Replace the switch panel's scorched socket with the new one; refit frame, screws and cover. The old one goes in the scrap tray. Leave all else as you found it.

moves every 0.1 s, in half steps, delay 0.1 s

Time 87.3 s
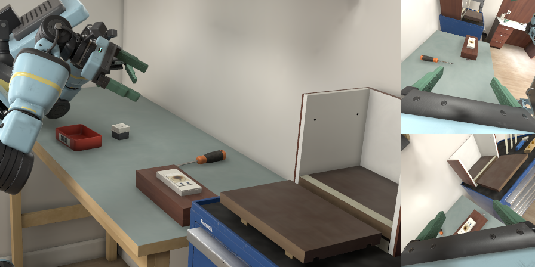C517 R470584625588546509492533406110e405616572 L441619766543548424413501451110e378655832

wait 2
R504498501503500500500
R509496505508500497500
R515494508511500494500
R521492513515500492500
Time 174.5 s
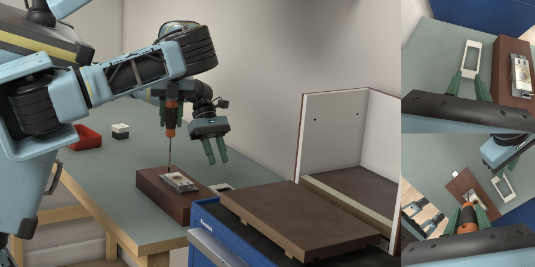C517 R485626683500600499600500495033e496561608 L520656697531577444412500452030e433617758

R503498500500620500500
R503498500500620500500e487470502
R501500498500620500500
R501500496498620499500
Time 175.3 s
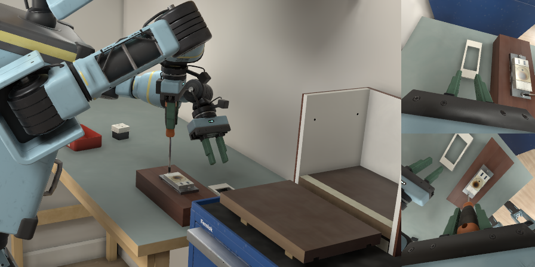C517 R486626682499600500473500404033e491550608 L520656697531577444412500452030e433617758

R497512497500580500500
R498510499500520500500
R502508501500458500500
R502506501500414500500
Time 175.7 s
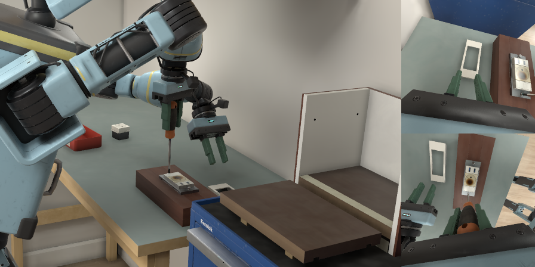C517 R486627682500600500440500420033e488546609 L520656697531577444412500452030e433617758

R502506501500390500500
R502506501500380500500
R500506503500378500500
R500506503500378500500e513526498
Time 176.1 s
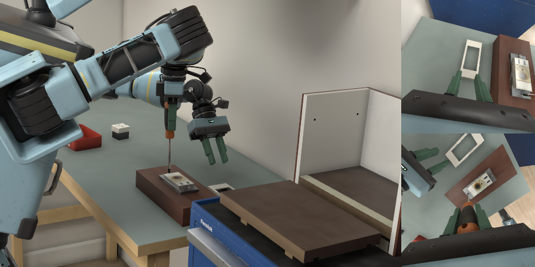C517 R486627682500600499516499401033e492552609 L520656696531577444412500452030e433617758

R500506503502376501500
R500506503502378501500
R499506502502378501500
R499506502502378501500
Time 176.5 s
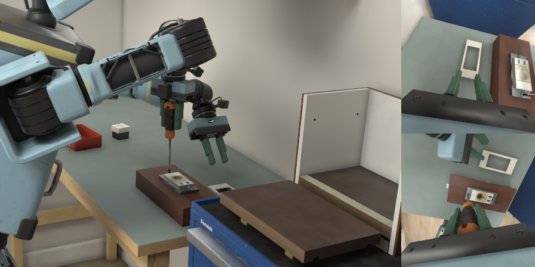C517 R486627683500600499587499451033e495557608 L520656696531577444412500452030e433617758

R497506500502376501500e508522497
R497506500502376501500
R498506499502378501500
R498506499500378503500
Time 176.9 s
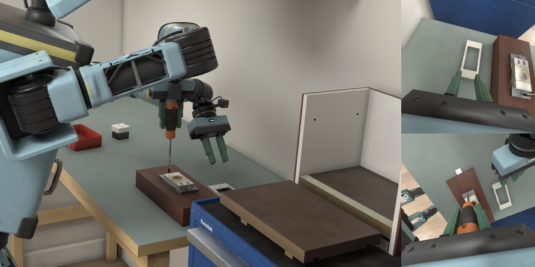C517 R485627683501600499593499538033e496562608 L520656696531577444412500452030e433617758

R498506499500378503500
R498506499500378503500
R498506496502378501500e508518494
R498506496502376501500
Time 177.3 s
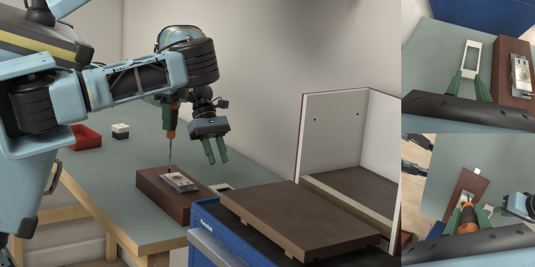C517 R485627683501600500529500596033e498567607 L520656696531577444412500452030e432617758

R500506497499378502500
R501504498499380502500
R503504497499384502500
R503504497499396502500e503512497
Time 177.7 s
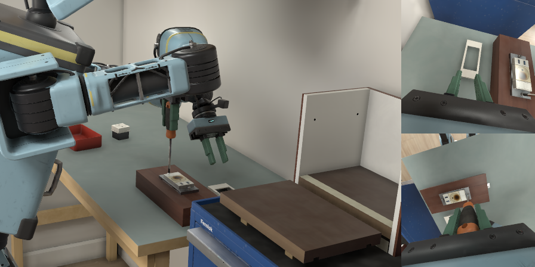C517 R485627682501600500453500588033e499570606 L520656697531577444412500452030e433617758

R503506497499412502500
R501506498499444502500
hold
R501506498499494502500
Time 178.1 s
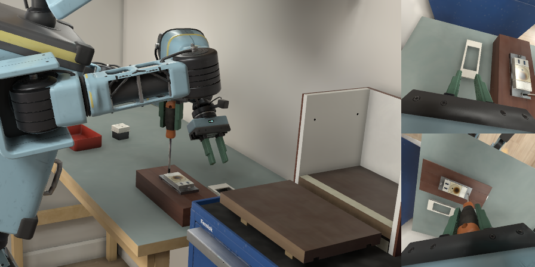C517 R485627682500600501410500544033e500572606 L520656697531577444412500452030e433617758

hold
hold
R500498500500530500500
R497492500500566500500
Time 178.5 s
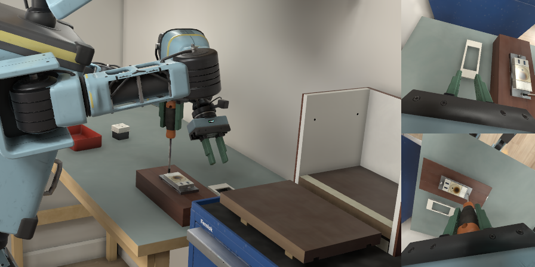C517 R485627682500600501410500543033e500572606 L520656696531577444412500452030e433617758

R497492500500590500500
R499496502500606500500e495480503
R500498503500614500500
R500498503500618500500
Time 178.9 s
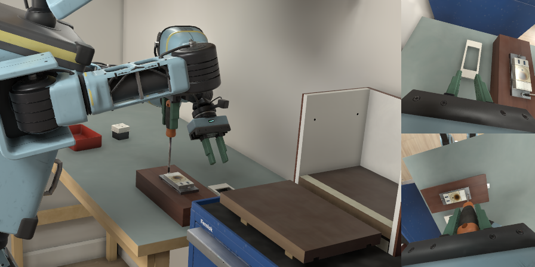C517 R485626682501600500462500593033e499569606 L520656697531577444412500452030e433617758

R500500503500620500500
R500500503500620500500e494480500
R500500503500620500500
R500500503500620500500
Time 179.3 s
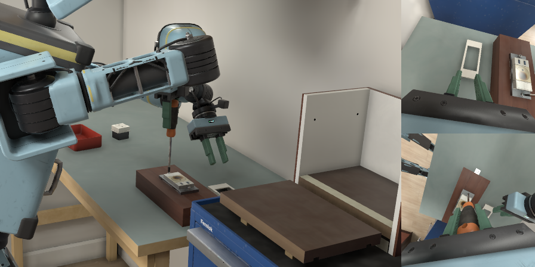C517 R485626683501600500538500592033e498566607 L520656697531577444412500452030e433617758

R502500501500618500500
R504498501501620498500e493476499
R503500500500620500500
R502500501500620500500
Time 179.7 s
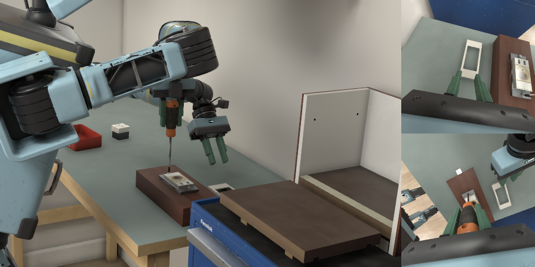C517 R485626683500600499596500528033e496562608 L520656697531577444412500452030e433617758

R502500501500620500500e489474504
R503498500500618500500
R503498497500620500500
R503502497500620500500
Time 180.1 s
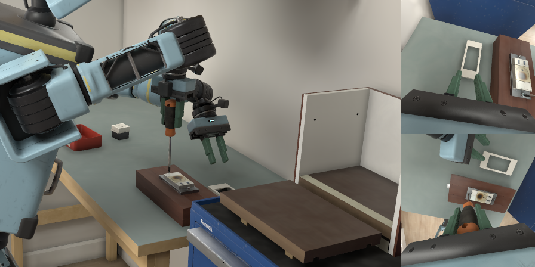C517 R486626683499600500575500434033e494556608 L520656697531577444412500452030e433617758

R501500498498620499500
R501500498498620499500e482464505
R500498497500620500500
R500498497500616500500
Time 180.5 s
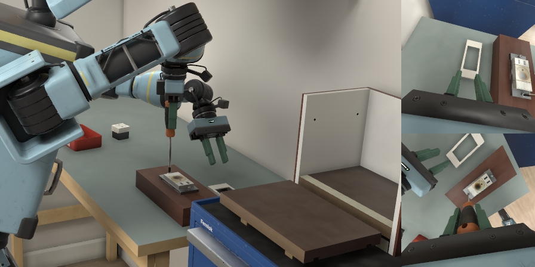C517 R486626682500600500494500400033e491550609 L520656697531577444412500452030e433617758

R500506497500602500500
R498514499500580500500
R500512500500522500500
R502506501500458500500
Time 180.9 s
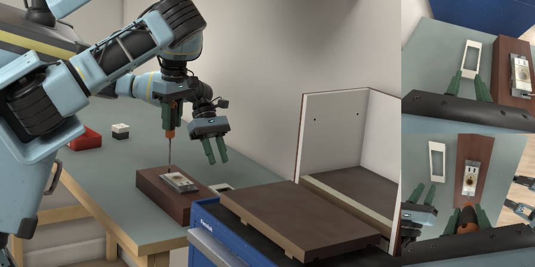C517 R486627682499600500434500425033e488545610 L520656696531577444412500452030e432617758

R502506501500412500500
R502506501500388500500
R502506501500380500500
R500506503500378500500e514528499
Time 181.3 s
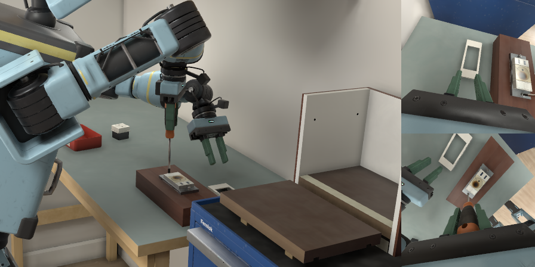C517 R486627682500600499494499400033e491549609 L520656697531577444412500452030e432617758

R500506503502378501500
R500506503502376501500
R499506502502378501500
R499506502502378501500
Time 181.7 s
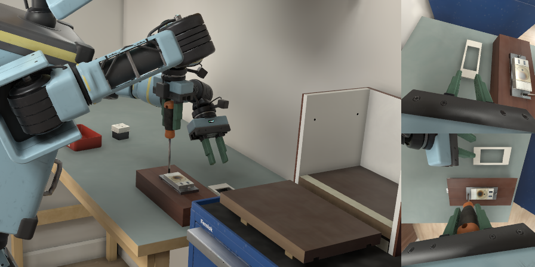C517 R486627683500600499574499433033e494555609 L520656696531577444412500452030e433617758

R499506502502378501500
R499506502502378501500e508520497
R497506500502376501500
R497506500502376501500
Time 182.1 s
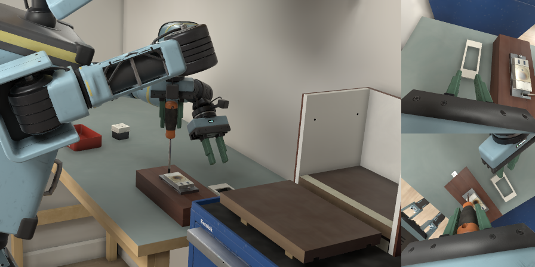C517 R485627683501600499599500516033e496560608 L520656697531577444412500452030e433617758

R498506499502378501500
R500506497500378503500
R500506497500378503500
R500506497500378503500e507516492
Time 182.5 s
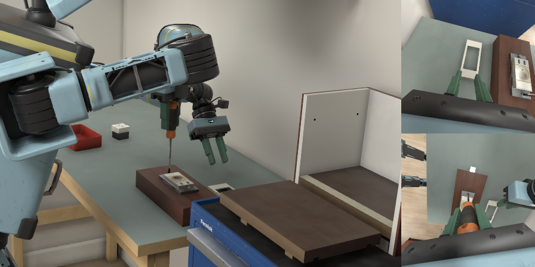C517 R485627683501600499549500587033e497565607 L520656697531577444412500452030e433617758

R500504497500378503500
R500504497500378500500
R500504497500378500500
R501504498499382502500
